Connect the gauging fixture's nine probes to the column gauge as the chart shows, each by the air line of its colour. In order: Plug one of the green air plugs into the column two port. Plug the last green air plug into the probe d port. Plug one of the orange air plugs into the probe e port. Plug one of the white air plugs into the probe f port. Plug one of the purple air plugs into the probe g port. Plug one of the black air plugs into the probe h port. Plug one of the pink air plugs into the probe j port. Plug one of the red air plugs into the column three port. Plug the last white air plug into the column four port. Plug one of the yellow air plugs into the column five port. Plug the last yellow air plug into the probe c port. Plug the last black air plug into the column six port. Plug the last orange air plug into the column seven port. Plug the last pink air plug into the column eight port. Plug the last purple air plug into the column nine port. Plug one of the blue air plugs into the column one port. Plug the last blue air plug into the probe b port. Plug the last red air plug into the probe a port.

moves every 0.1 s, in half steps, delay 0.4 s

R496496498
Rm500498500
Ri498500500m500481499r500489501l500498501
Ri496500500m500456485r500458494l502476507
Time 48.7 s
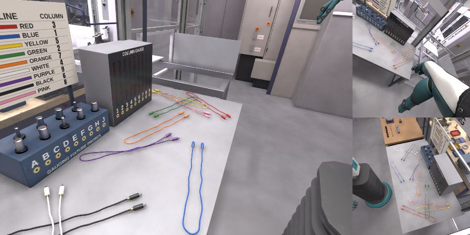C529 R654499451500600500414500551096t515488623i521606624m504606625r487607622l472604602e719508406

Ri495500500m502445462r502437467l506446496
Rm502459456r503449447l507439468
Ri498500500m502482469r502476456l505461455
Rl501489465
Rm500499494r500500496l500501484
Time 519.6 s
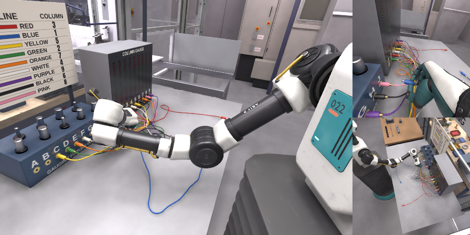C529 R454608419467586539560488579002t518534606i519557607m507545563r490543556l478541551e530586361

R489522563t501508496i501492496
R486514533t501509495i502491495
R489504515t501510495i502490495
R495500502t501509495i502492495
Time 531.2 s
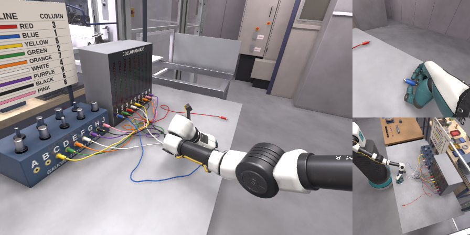C529 R541629415505586550600500491010t518529606i518565607m507543574r490540566l478539560e557575328

R502500496i500495500
Rt499503500i500495500
R502498496i500495500
Rt499498500i500498500
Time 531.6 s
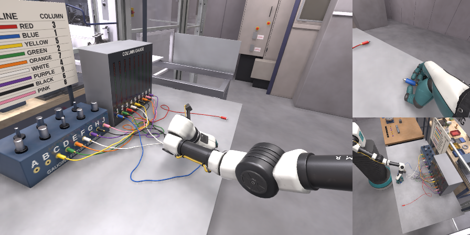C529 R541629415505586550600500491008t518531606i518563608m506543574r490540566l478539560e557575328

R502496496t500501498i501497498m501500499r500500499l500500499
R502492496t500506496i501493495m501500497r500500497l501500497
R502480496t501509495i501492495
R502462496t500504498i500497498m500500497r500500497l501501497
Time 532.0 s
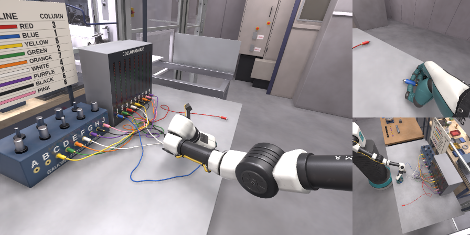C529 R541628416505587550600500491002t518534607i518559608m506543574r490540566l478539560e557575328

R502446496t501504499i501496499m500500497r500500497l501501497
R502436496m500500497r500500497
R502446496m500500497r500500497l500500498
R502468496m500500497r500500497l500500498
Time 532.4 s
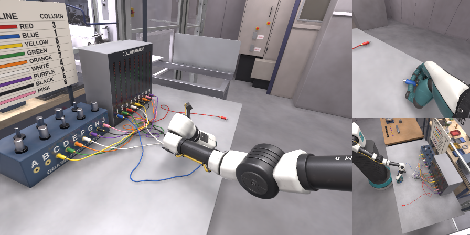C529 R541627416505587550600500491001t518534605i519557606m507543572r490540563l479539557e558576328

hold
Rm500500497r500501498l500501498
hold
R503494499
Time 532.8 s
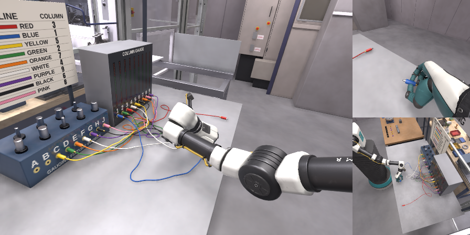C529 R541617415505587550600500491001t518534606i519558608m507543568r490540560l479540554e559577329

R508480501501496498500m500501498r499501499l500501499
R517462505500492496500
R529448510502484490500
R536444513503478486500m500501499r500501499
R535450510503480486500
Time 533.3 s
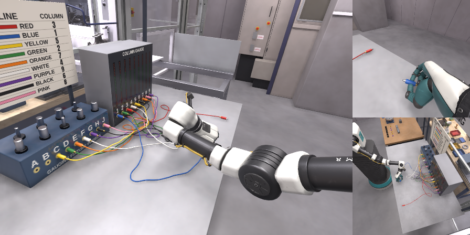C529 R541616415505587550600500491001t518534606i519558608m507543565r490541558l479541552e559577329

R529456510502486490500r500501499
R516472504r500501499
hold
hold
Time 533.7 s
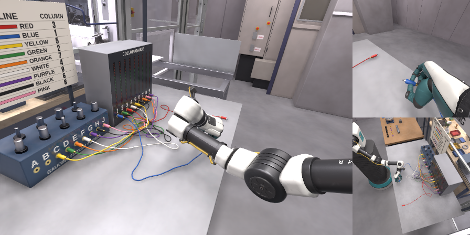C529 R546608418505586551600494500002t518534606i519558608m507545563r490542557l478542551e565580329

hold
B500499502
B500498509
B501495519
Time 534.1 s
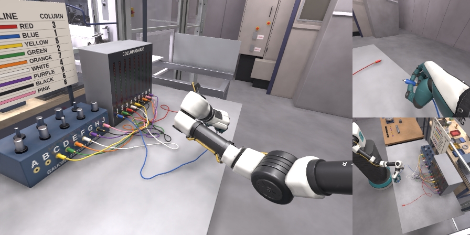C529 R550603419505585552599490507002t518534606i519558608m507545563r490543556l478542551e569582330

R501496498 B501493530
B501490540
B502488548
B502485557
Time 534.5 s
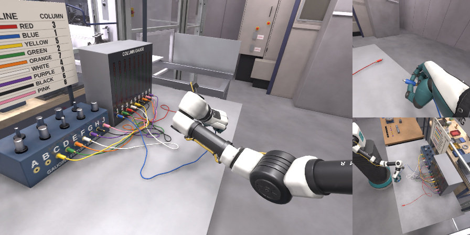C529 R547603419505585552599490508002t518534606i519558608m507545563r490543556l478542551e568582330

B502484564
B503482570
B504481575
B504480580
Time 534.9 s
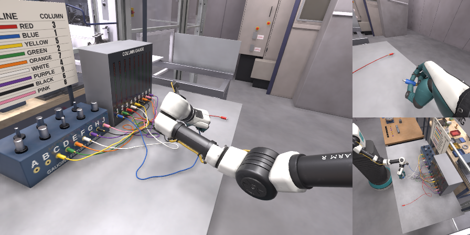C529 R526603418498585552597490520002t518534606i519558608m507545563r490543556l478542551e559582332

B503480581
B503480582
B504480581
B504480580
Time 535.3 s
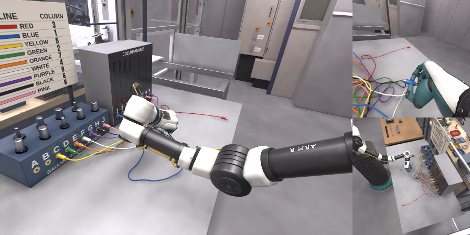C529 R492603410487585550591490540002t518534606i519558608m507545563r490543556l478542551e543582333

B503480578
B503481573
B503483567
B502485559
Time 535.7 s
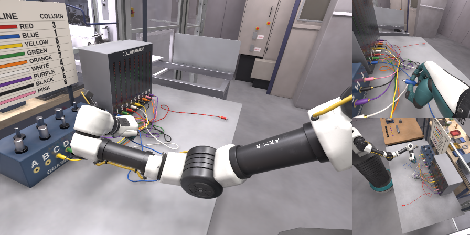C529 R456603393475585546579490561002t518534606i519558608m507545563r490543556l478542551e524582330

B502487553
B502489544
B501491535
B501494524
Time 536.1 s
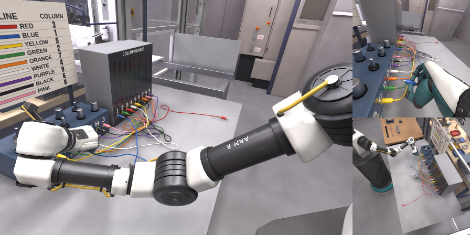C529 R429603371467585540564490576002t518534606i519558608m507545563r490543556l478542551e508582324

B501497514
hold
hold
hold
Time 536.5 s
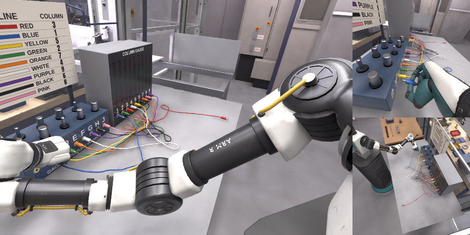C529 R416603356462585536554490583002t518534606i519558608m507545563r490543556l478542551e499582318

hold
hold
hold
hold
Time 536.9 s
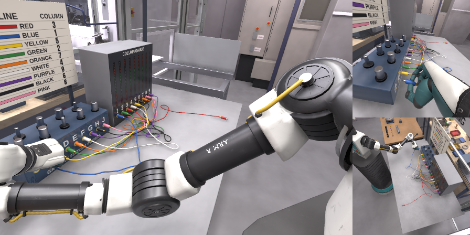C529 R414603353461585535553490584002t518534606i519558608m507545563r490543556l478542551e498582317

hold
R513510505503498497500
R522526515507494494500
R533546524511490489500t501503499i501495497
R535556530512488487500
